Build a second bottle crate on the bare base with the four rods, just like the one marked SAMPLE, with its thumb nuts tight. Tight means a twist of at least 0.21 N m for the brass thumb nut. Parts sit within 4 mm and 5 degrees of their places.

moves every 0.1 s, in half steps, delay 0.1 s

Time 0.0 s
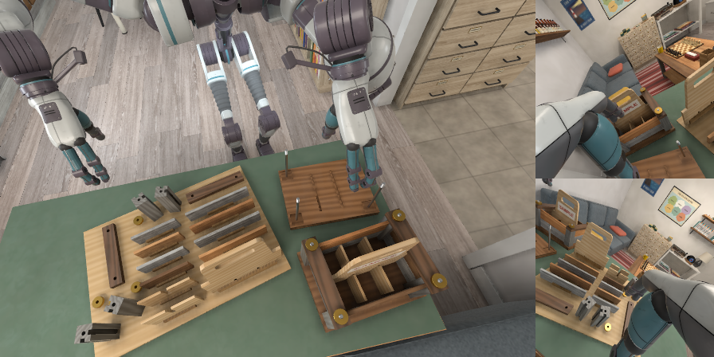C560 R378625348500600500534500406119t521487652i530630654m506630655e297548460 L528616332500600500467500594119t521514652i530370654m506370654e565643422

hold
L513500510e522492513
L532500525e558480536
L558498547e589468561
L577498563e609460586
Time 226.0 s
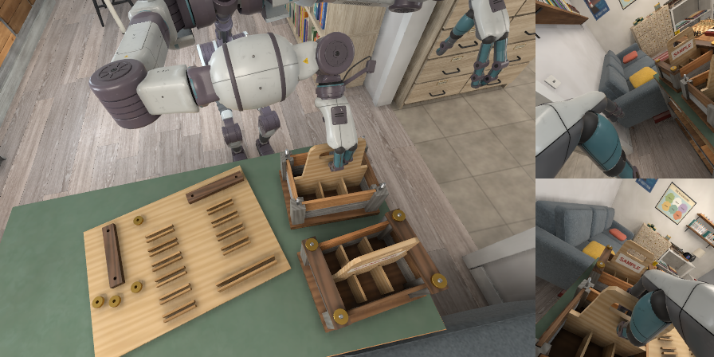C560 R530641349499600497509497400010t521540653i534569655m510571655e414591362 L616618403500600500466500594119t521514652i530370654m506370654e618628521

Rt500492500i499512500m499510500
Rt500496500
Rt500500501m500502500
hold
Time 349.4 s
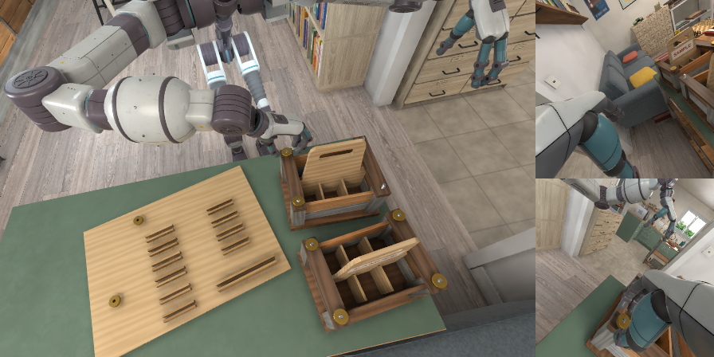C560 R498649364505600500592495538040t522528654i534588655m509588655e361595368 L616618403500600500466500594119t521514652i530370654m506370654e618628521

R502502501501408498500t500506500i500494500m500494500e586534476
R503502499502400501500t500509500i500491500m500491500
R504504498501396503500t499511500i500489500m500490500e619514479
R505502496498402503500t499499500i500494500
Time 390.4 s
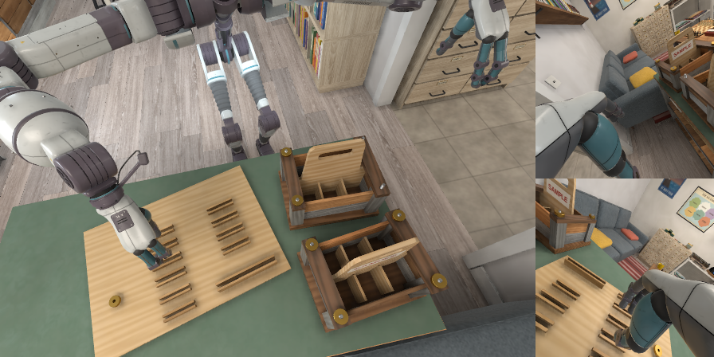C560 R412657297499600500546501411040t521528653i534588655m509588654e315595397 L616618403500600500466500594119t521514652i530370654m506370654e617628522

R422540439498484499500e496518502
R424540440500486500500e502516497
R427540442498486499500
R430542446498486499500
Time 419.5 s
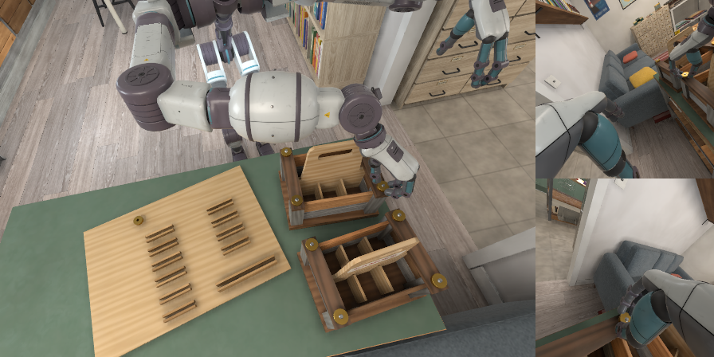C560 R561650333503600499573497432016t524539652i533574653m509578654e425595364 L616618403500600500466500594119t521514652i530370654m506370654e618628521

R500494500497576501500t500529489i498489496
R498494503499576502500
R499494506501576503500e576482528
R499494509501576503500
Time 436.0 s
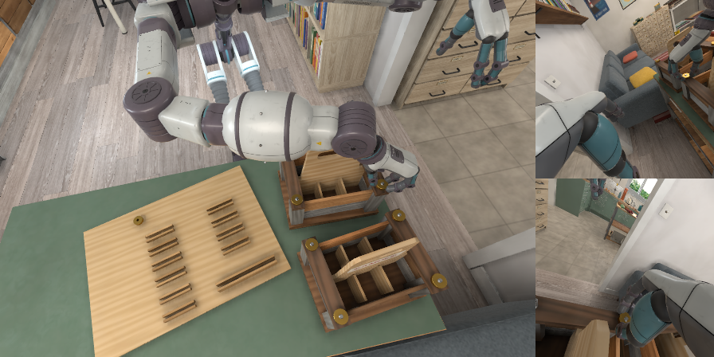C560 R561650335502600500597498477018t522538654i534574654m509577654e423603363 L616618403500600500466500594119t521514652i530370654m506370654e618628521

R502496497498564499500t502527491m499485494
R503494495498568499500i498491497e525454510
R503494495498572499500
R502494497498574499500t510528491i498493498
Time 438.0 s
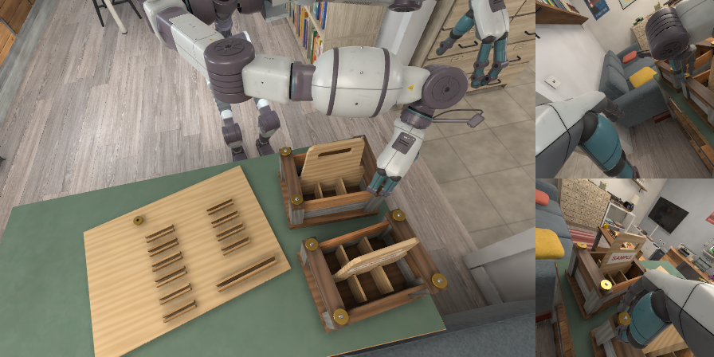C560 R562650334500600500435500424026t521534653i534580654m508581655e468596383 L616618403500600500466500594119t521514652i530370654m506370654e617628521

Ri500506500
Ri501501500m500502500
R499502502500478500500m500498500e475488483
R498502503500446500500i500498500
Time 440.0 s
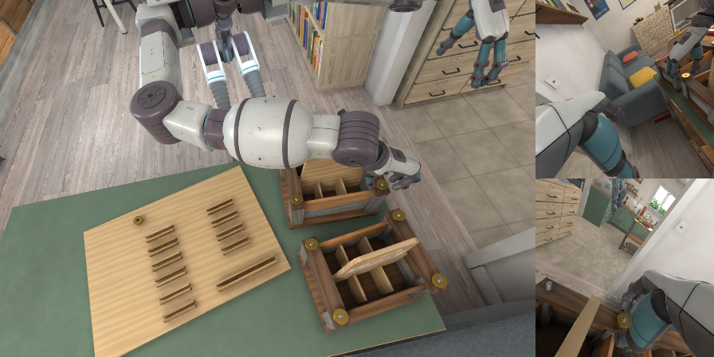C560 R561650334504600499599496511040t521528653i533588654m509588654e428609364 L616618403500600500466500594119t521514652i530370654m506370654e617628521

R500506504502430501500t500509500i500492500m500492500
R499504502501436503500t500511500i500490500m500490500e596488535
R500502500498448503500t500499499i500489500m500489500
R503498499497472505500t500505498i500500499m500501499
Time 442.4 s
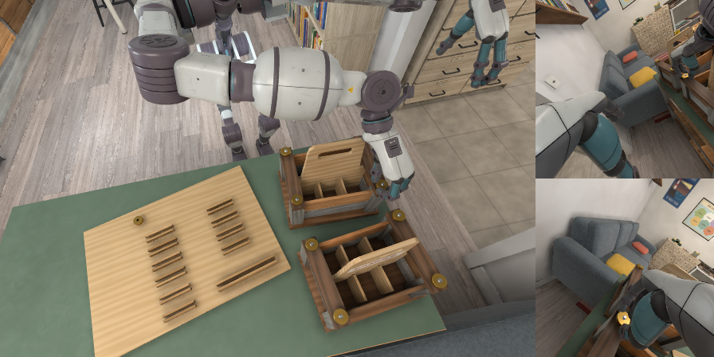C560 R560651334502600498525498403016t516539652i533578654m508573652e438581370 L616618403500600500466500594119t521514652i530370654m506370654e617628521

R509494505499576502500i497482493m501494497e587540530
R509494505501576503500e585574529
R505496503501574503500t506519494i497487496m500497499e586562536
R503496502501572503500t500504499i500496499m499499500
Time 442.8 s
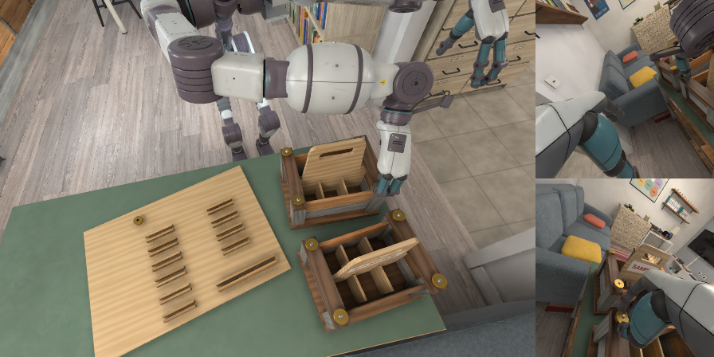C560 R561650335501600499469499405015t520541652i534581654m508572651e455590375 L616618403500600500466500594119t521514652i530370654m506370654e618628521

R503496502501560503500t499499500i501499500m499501500
R504498498501534503500t499499500i500499500
R503498495500512500500t500499500i500500499m500501500
R500498496t501499500m500501500
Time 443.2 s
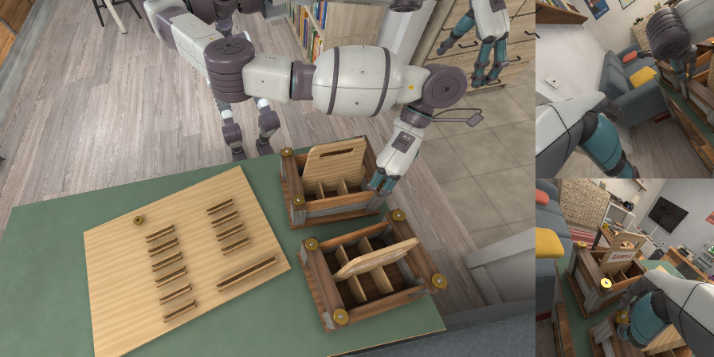C560 R562650335500600500433500425019t518539652i535582655m507574652e469595383 L616618403500600500466500594119t521514652i530370654m506370654e618628521

R500500496t501497500i500503500m500504500
Rt502491500i500507500m501511501
Rt504489500i499508500m502516502
Ri499505500
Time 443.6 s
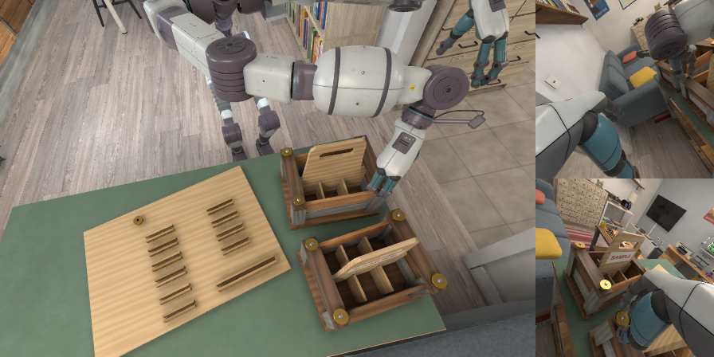C560 R562650334500600500433500426027t519534652i535584654m507578652e469596384 L616618403500600500466500594119t521514652i530370654m506370654e617628521

Rt501497501i499501501m501505502
Rt500501501m500500501
Ri500499500
R498500499m500499500
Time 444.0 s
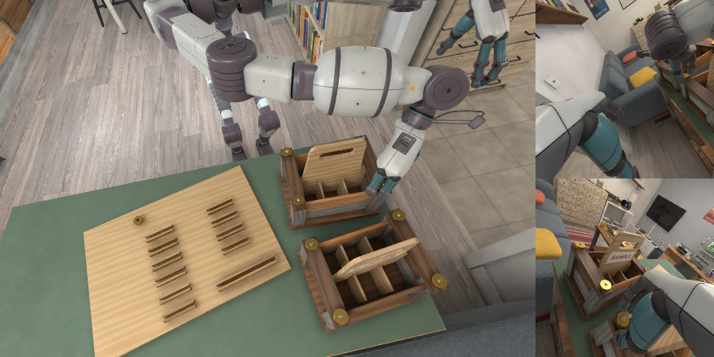C560 R562650334500600500433500426042t521527653i534589655m509589654e469596384 L616618403500600500466500594119t521514652i530370654m506370654e617628521

hold
hold
R501500503500470500500
R502500504500436500500e433480456
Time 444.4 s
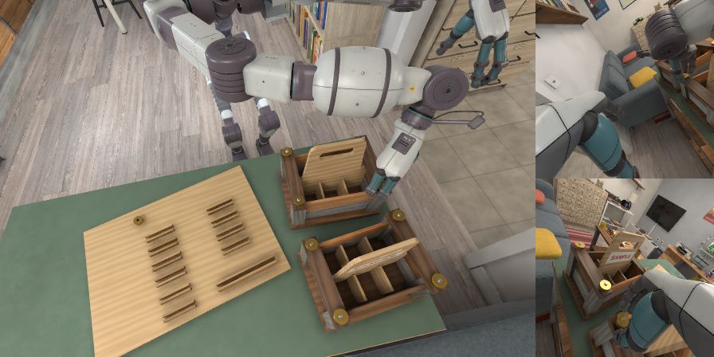C560 R562650334500600500435500424041t521527654i534588654m509589654e469596383 L616618403500600500466500594119t521514652i530370654m506370654e617628521

R498498503500416500500
R496496507500408500500e397482447
R495496504498402499500e388488449
R496496502498400496500
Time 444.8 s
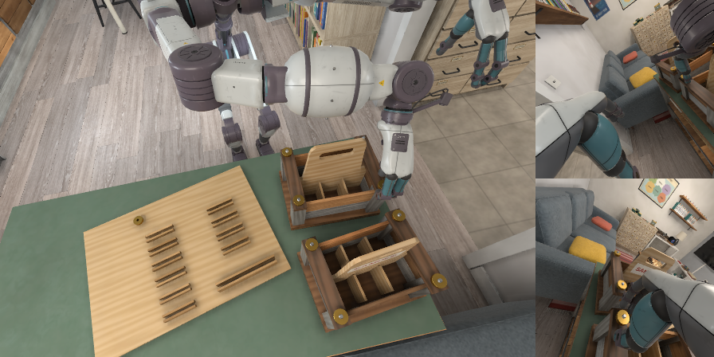C560 R561650335498600498493498400040t521527654i534588654m509589654e452592374 L616618403500600500466500594119t521514652i530370654m506370654e617628521

R498496496498400496500e396510460
R498496492499402497500
R499496490500408496500e422528475
R501500491501414494500e443522483
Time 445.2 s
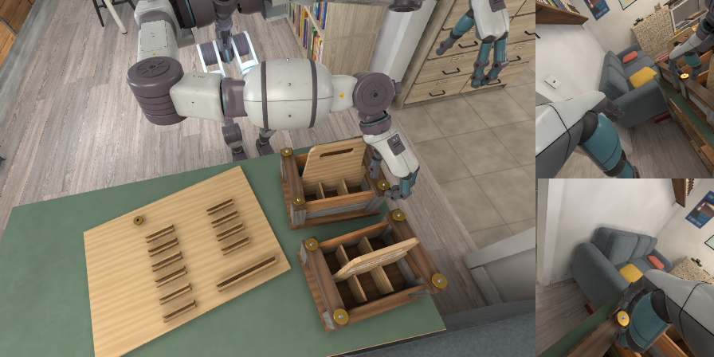C560 R561649334500600496562497421040t521527654i534588654m509589654e431593366 L616618403500600500466500594119t521514652i530370654m506370654e617628521

R501500491502422497500e459522490
R501498494502430497500e483536493
R503502499504434498500
R502504501504434498500
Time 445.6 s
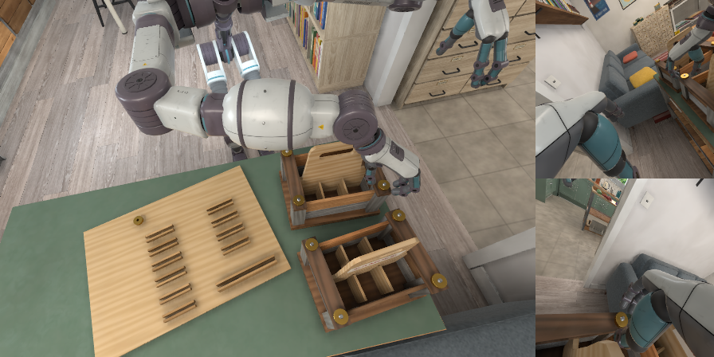C560 R561649333503600497594496467040t521527654i534588654m509589654e423598363 L616618403500600500466500594119t521514652i530370654m506370654e617628521

R501504503503432499500
R500504504503430499500e541542510
R501504505503428499500
R501502505501428498500
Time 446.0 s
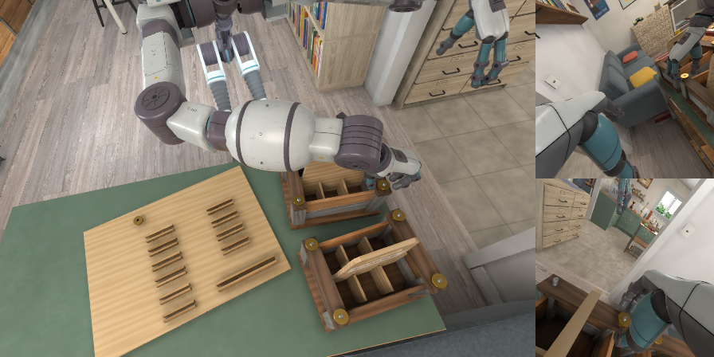C560 R561650334504600500598496518040t521527654i534588654m509588654e428609364 L616618403500600500466500594119t521514652i530370654m506370654e618628521

R501502505502430501500
R501502503501436503500
R502502501500452504500t500504500i500497500m500497500e584476535
R500500496498478508500t500503499i500499500m500499500
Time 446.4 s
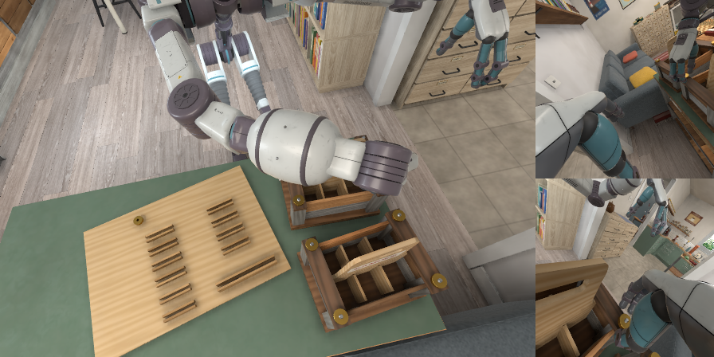C560 R561650335504600502578495562040t521528654i534588654m509588654e445612369 L616618403500600500466500594119t521514652i530370654m506370654e618628521

R500498493496496507500t501512498i499495500m500495499
R498500496497500505500t500502500i500499500m500498500
Rt500502500i500498500m500498500
R502500501t500510498i500494499m500494499
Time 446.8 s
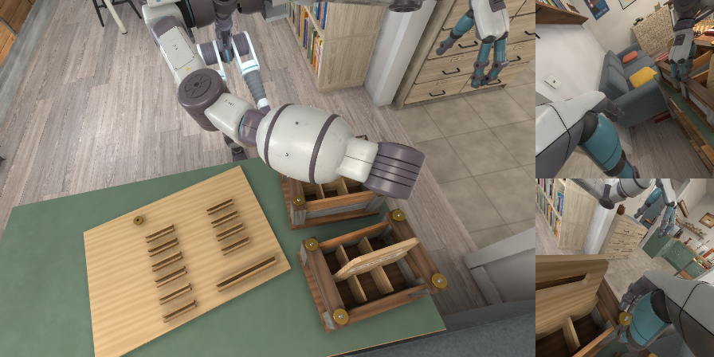C560 R561650334500600500575500567029t522535653i533585654m509585654e452608372 L616618403500600500466500594119t521514652i530370654m506370654e618628521

Rt500499500i501500500m500500501
Rt499496501i500500501m500500501
Rt499495501i500501500
R500502500i500495500e498492499
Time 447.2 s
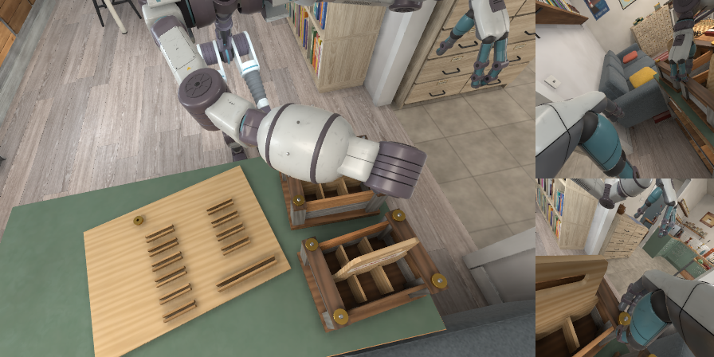C560 R561650334500600500575500567029t521534653i534584655m509584655e452608373 L616618403500600500466500594119t521514652i530370654m506370654e618628521

R503504499i500494500e499488502
R503502499500502500500
Ri500495500
Ri500494500
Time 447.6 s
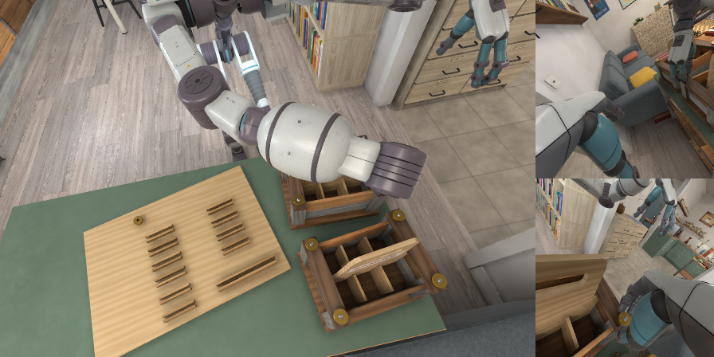C560 R561650334500600500575500566027t521533653i534578655m509584655e452606373 L616618403500600500466500594119t521514652i530370654m506370654e617628521

R498500499500502500500i500497500
R497500501500518500500t501511498i499495498m500494498
R499500502501534498500t502524493i498489495m499488495
R497500501502546497500t504533488i497484493m499483493
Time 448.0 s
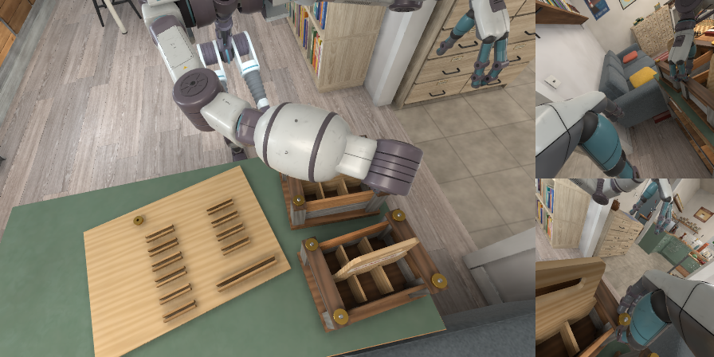C560 R561651334500600500581500559021t521537653i534574655m509581654e449607371 L616618403500600500466500594119t521514652i530370654m506370654e617628521

R498498503502554497500m499486494e419492469
R500498504502560497500t504530489i497484494m499485494
R500498504502562497500
R501496503500562496500
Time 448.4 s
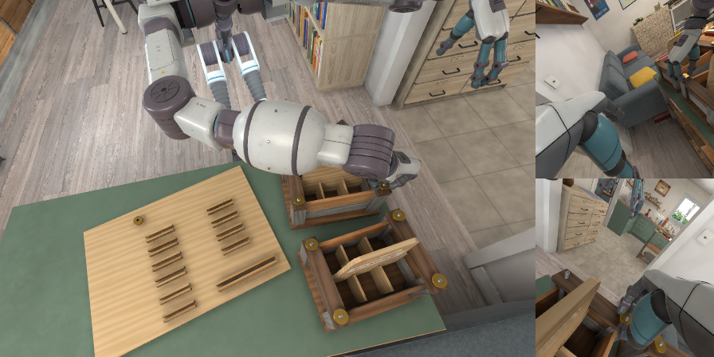C560 R561651335501600501598499521017t520539652i534573654m508580653e434606365 L616618403500600500466500594119t521514652i530370654m506370654e617628521

R502496501499560497500t506529489e456452493
R500498500501558498500
R501496498500558500500
R501496498498558499500e494438506
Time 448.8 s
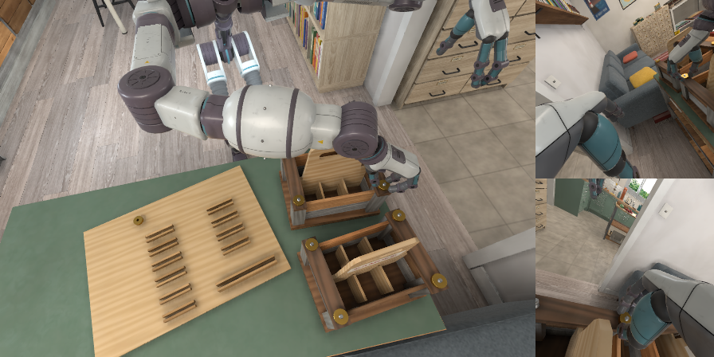C560 R562651335502600501597498477017t520539652i534573654m508580653e424597364 L616618403500600500466500594119t521514652i530370654m506370654e617628522

R500496496498560499500
R500494496498562499500
R500494496498564499500t504526491i497485495m500487495e528450516
R500492496497566501500t504530489i496484494m500486495
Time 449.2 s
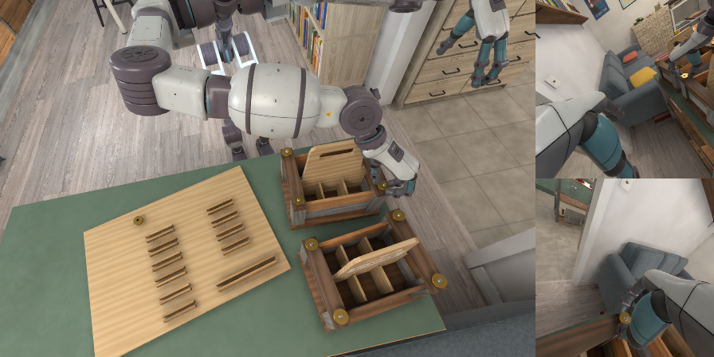C560 R562651334502600500577498436017t521539652i534574654m508579653e426585365 L616618403500600500466500594119t521514652i530370654m506370654e618629521

R501494498497568501500e549460524
R501494503497570501500m500486494
R500494504499568502500
R500494504501568503500e570482531
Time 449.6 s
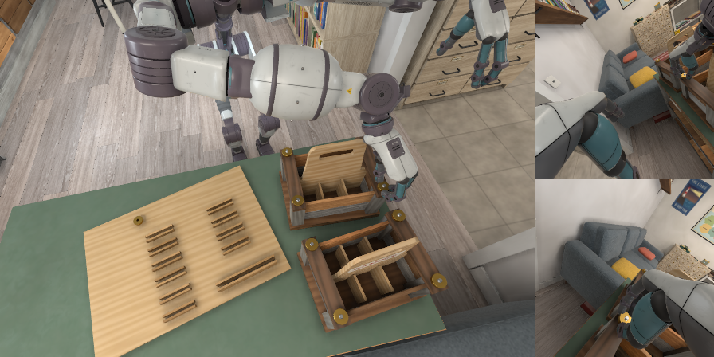C560 R562650334502600498535497406017t520540652i534574654m508580654e435578370 L616618403500600500466500594119t521514652i530370654m506370654e618628521

R499494506501568503500
R499494509501568503500e569528524
R499498509501568503500e569566517 Le500506496
R499500506501568503500e571582518
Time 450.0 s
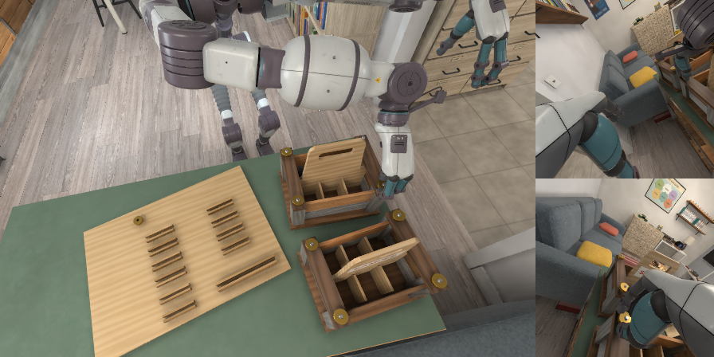C560 R562650334501600498485498401017t521540652i534575655m508579654e450579375 L616618403500600500466500594119t521514652i530370654m506370654e618628521

R498498503502564504500e570570527
R498500503503542502500
R499500502
R497500501502502501500
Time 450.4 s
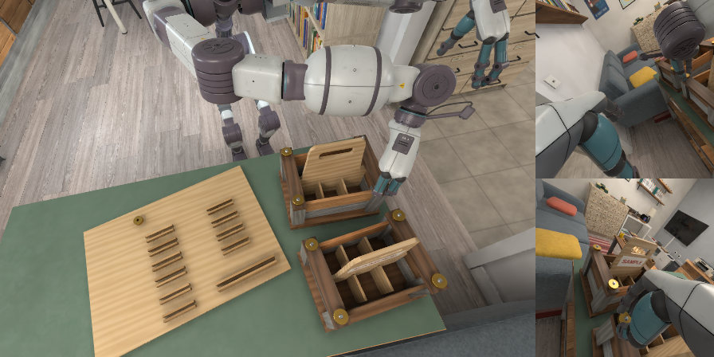C560 R563650334500600499449499414017t521540652i534574655m508579654e462592379 L616618403500600500466500594119t521514652i530370654m506370654e617629521

hold
R497500501502500501500
hold
hold
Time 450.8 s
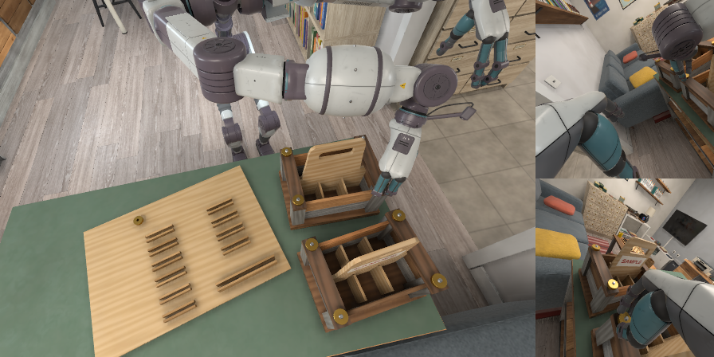C560 R563651334500600499449499414017t521539652i534574654m508579654e463593380 L616618403500600500466500594119t521514652i530370654m506370654e617629521

R497498501502496501500t503524492i498486495m500488495
R497496501502494501500t501509497i499494498m500496498
Rt500499500i500501500m500501500
hold
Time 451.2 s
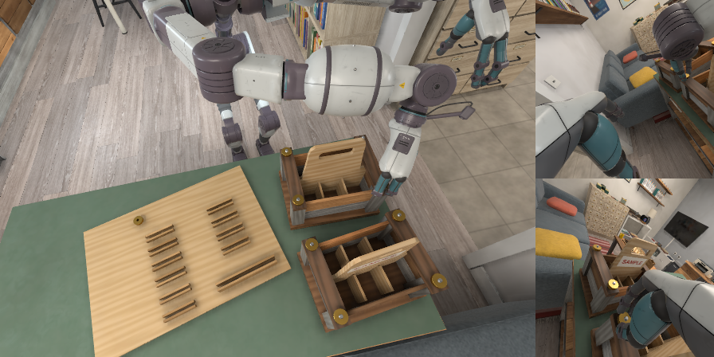C560 R562650334500600499451499413018t521538652i534574655m508579654e463593380 L616618403500600500466500594119t521514652i530370654m506370654e617629521

Ri499501500m500501500
Rt500501500i499501500m500501500
Rt500499500i499502500m500503500
Rt500494499i500508499m500506500
Rt500490500i500513499m501509500
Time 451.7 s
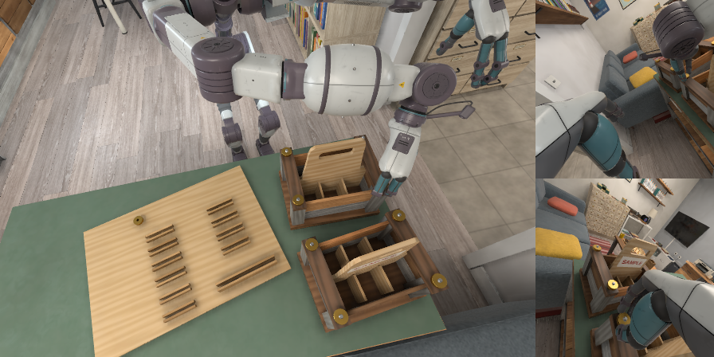C560 R562650334500600499451499413023t521536653i533578655m508581654e463592379 L616618403500600500466500594119t521514652i530370654m506370654e617628521

Rm501506500
Rt500496501i500505501
Ri500500501m500499501
R502500501
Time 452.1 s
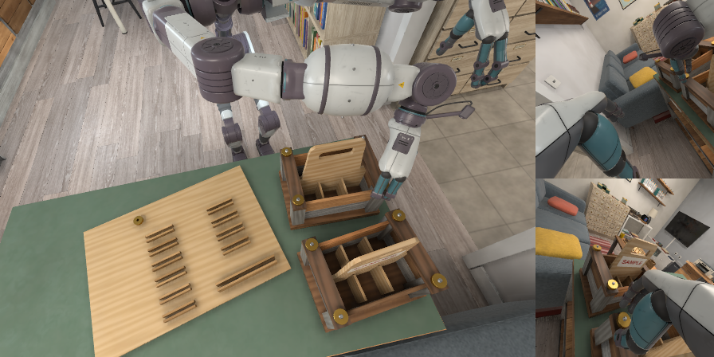C560 R562650334500600500451499413042t521527653i533590654m509589654e463592379 L616618403500600500466500594119t521514652i530370654m506370654e617629521

Rm500499500
R502500501
hold
hold
hold
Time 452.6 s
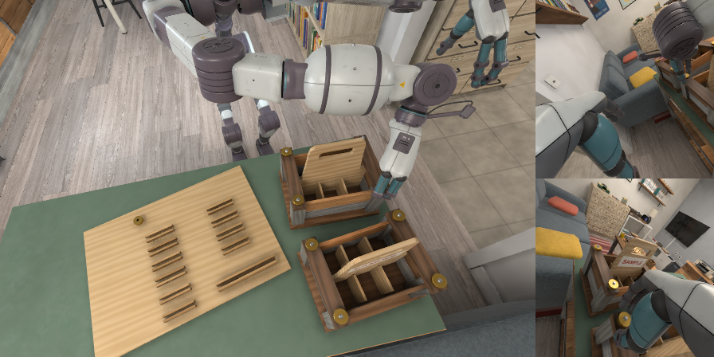C560 R562650334500600500451499413041t521527653i533589655m509588654e463593380 L616618403500600500466500594119t521514652i530370654m506370654e617629521

R499500502500460500500
R499500506500418500500e407502449
R493496505498402499500
R494494503497398498500
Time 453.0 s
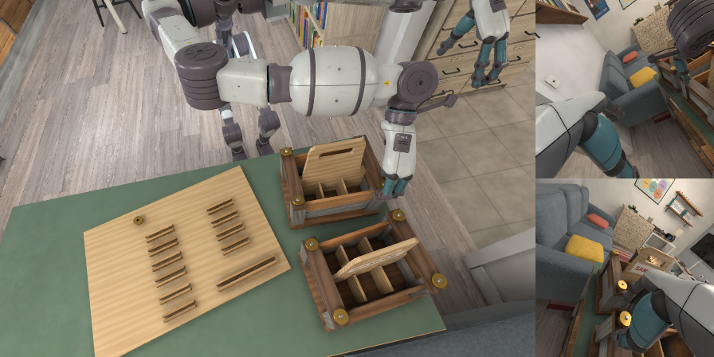C560 R563650335499600499488499401041t521527653i533589655m509588654e454592375 L616618403500600500466500594119t521514652i530370654m506370654e618628521

R496496500498396496500
R498498496498398496500
R498498492498406496500e420526474
R499498490500416496500
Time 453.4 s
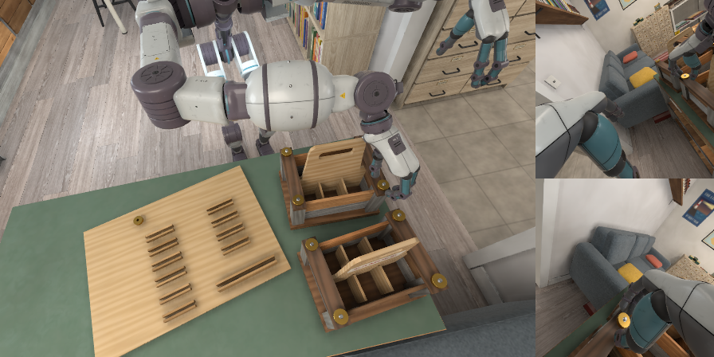C560 R562649335500600495560496420041t521527653i533589655m509588654e432596365 L616618403500600500466500594119t521514652i530370654m506370654e617628521

R501500491502424497500
R501502494502430497500
R501504498504432498500
R502504501503432499500e511540502
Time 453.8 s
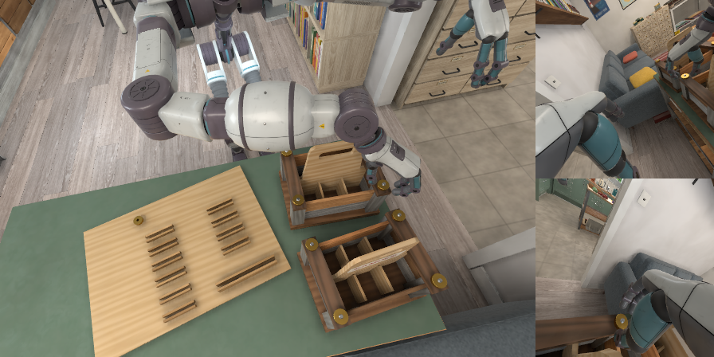C560 R562649333503600497593496464041t521527653i533589655m509588654e423603363 L616618403500600500466500594119t521514652i530370654m506370654e617628521

R502504504503430499500
R501504505503428499500
R499504506503426499500e555524516
R499504506503426499500
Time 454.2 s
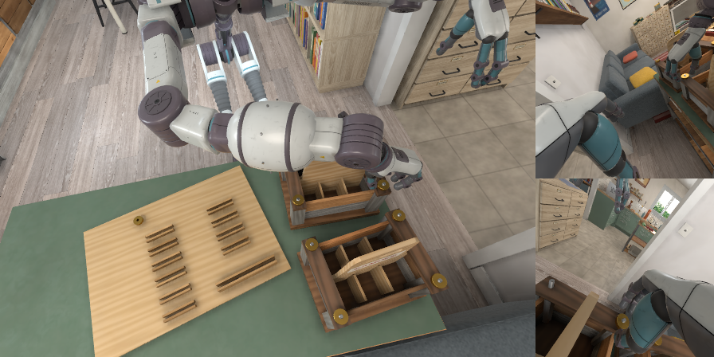C560 R562650334504600499599496516041t521527653i533589655m509588654e429612364 L616618403500600500466500594119t521514652i530370654m506370654e617628521

R501500505502428501500e591496530
R501504505501434503500
R502500501500446504500t500503500i500496500m500498500e591468539
R499502497498472508500t500501500i500498500m500500501
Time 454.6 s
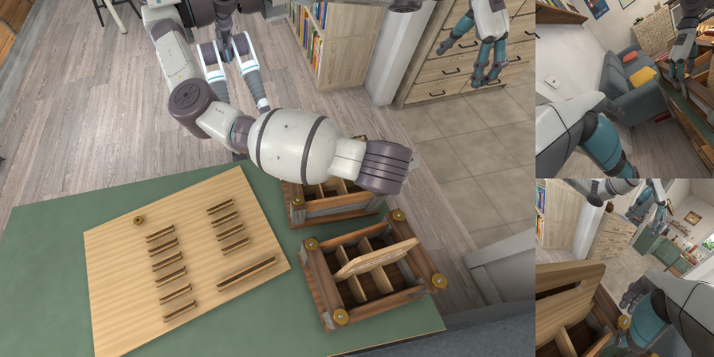C560 R562650335504600502578495562041t521527653i533589655m509588654e445612370 L616618403500600500466500594119t521514652i530370654m506370654e617628521

R500498493495492509500t501510498i500494499m500496499
Rt500501500i500497500m500499500e514484508
Rt500503499i500497499m500498499
Rt501509498i499495499m500495499
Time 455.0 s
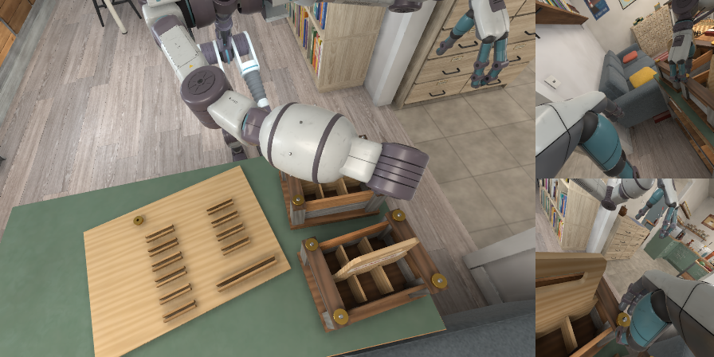C560 R562650334500600500573500568032t521533653i533583655m509586654e454607373 L616618403500600500466500594119t521514652i530370654m506370654e617628521

Rt502519495i499491497m500490497
Rt500496501i500500501m500500501
Ri501504501m500500501
R501502503t500503500i500499500m500500501e498494499
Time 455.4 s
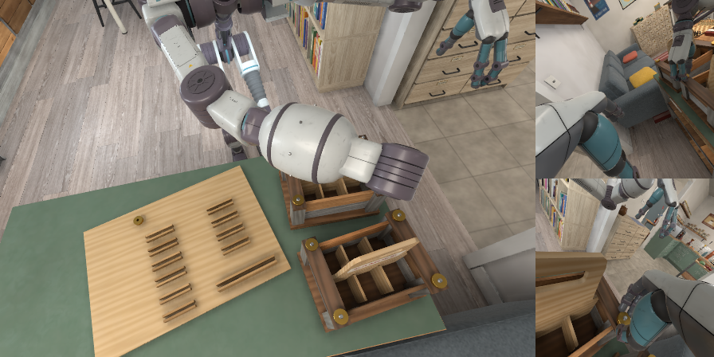C560 R561650334500600500573500568025t522535652i533581654m509581653e454607373 L616618403500600500466500594119t521514652i530370654m506370654e617628521

R500502500500502500500t502520495i499491497m499491497
Rt503533489i498484495m499486494
Rt503531489m499487495
R501500503500506500500t503530489i498485496m500487495
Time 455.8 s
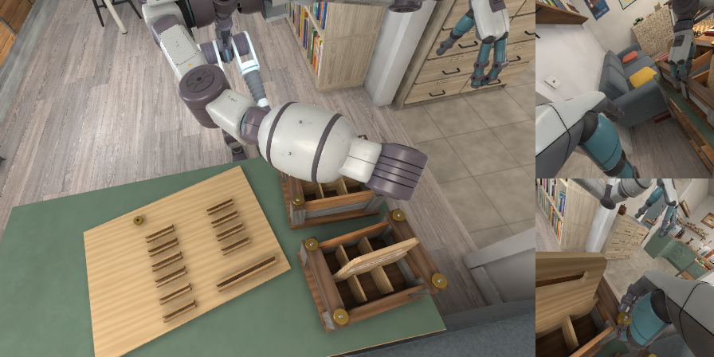C560 R561651334500600500574500567020t522538652i533579653m508578653e453606373 L616618403500600500466500594119t521514652i530370654m506370654e617628521

R502500504500522500500
R500500504500536500500
R500500504501546498500t504531488e423498469
R500500507502554497500
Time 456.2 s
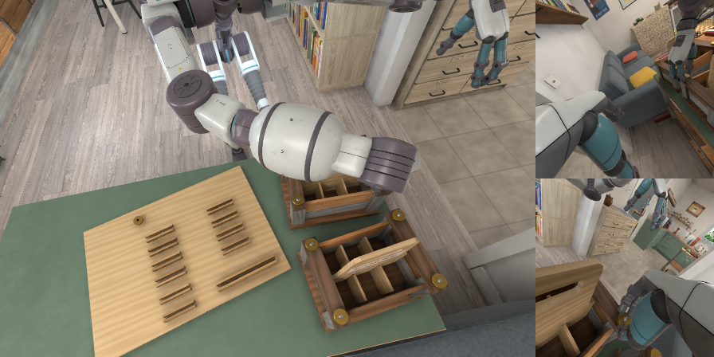C560 R561650334499600500585500552019t521537652i533577654m509577653e446607370 L616618403500600500466500594119t521514652i530370654m506370654e617628521

R500500507502560497500
R501500505502562497500e430474480
R501500505502560497500
R502500504501560498500
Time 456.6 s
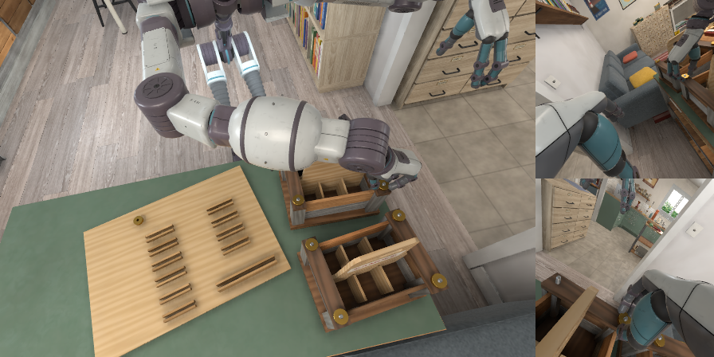C560 R561650334501600501600499510019t520538652i533576654m509578653e431603365 L616618403500600500466500594119t521514652i530370654m506370654e617628521

R502500501499558497500
R503500499498556499500e484436504
R501498498500556500500t504530489i499490496m499486494
R502498497498558499500t504529489
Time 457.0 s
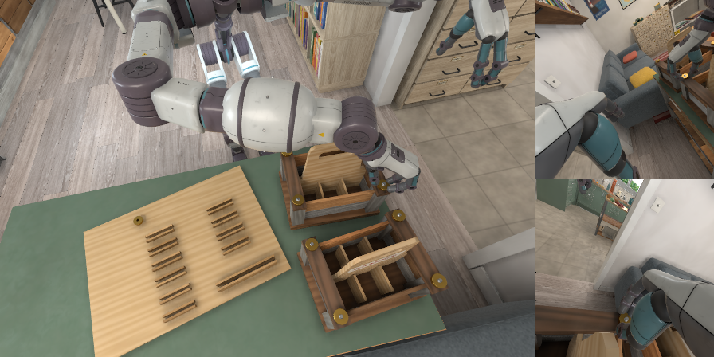C560 R562650335502600501594499467018t522539652i533575653m509579653e424592364 L616618403500600500466500594119t521514652i530370654m506370654e617628521

R501498494498562499500t504527490i499491496
R501496494498564499500t503525491i499493497m499488495e527448518
R501496494497566501500t504528490i498492497m499486494
R502494497497568501500t504530489i498491497m498485494e550460525
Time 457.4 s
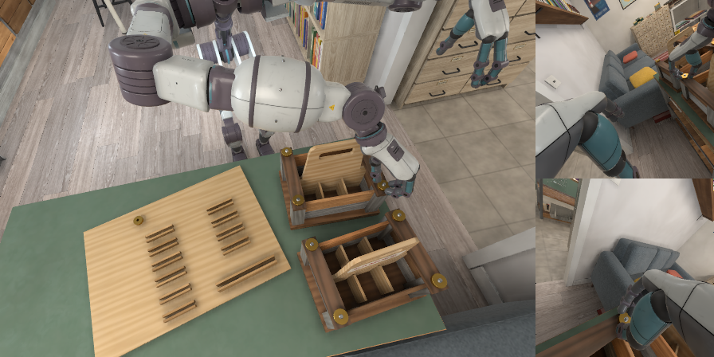C560 R562650334503600499570498429018t522539652i534575653m509579653e427581367 L616618403500600500466500594119t521514652i530370654m506370654e617628521

R501496498499570502500e562464529
R498496499499570502500
R498496499499570502500t507529489m500483492
R500500500501560503500e566492529
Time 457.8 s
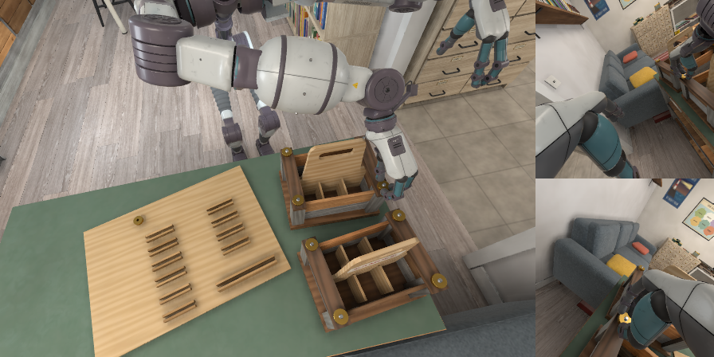C560 R562649334502600498526498403013t519543651i533573653m508578654e439574372 L616618403500600500466500594119t521514652i530370654m506370654e617628521

R501510503502534504500t504518493m500489495
R501512503t505519492i498493497m499487494
R499512502502502504500
R499514502
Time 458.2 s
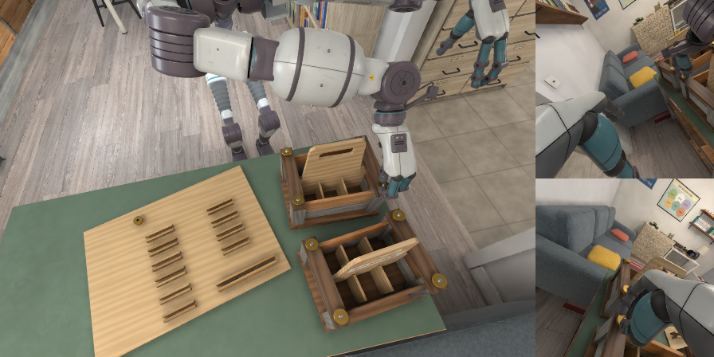C560 R562649334502600498505498400006t518548649i533572652m508578653e447572376 L616618403500600500466500594119t521514652i530370654m506370654e617628521

hold
R499514502503502502500
hold
R499514502503500502500
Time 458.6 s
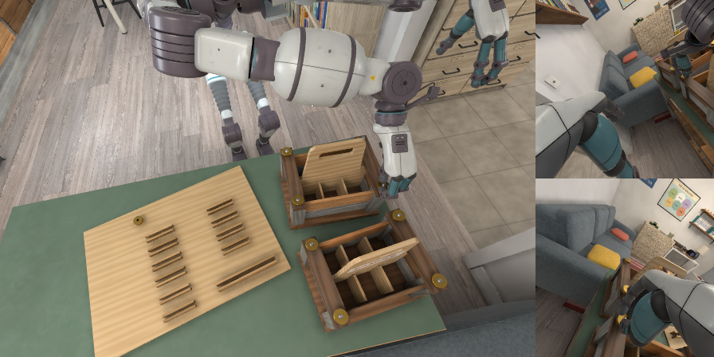C560 R562649334501600499504499400006t518548649i533572652m508578653e448573376 L616618403500600500466500594119t521514652i530370654m506370654e617628521

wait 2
R499514502502498501500t506517494i499494498m500488495
R499512502502494501500t505506498i500501500m500495497
Rt503489502i501511502m501505500
Rt503480504i501516503m500510501
